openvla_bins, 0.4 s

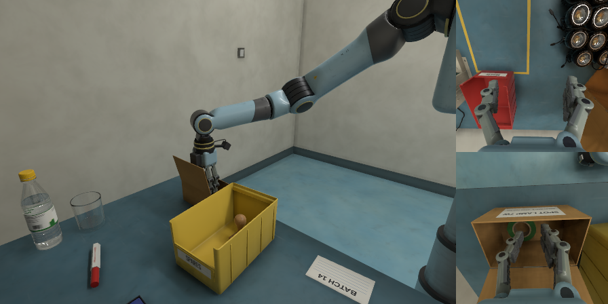R -71 124 854, 3 93 36, 70 24 -67, 32. L 403 242 64, 2 93 36, 70 24 -67, 104. Camera 473, -2 -93 -36

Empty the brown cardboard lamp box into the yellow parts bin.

129 134 130 128 128 128 79 128 128 128 128 128 128 255
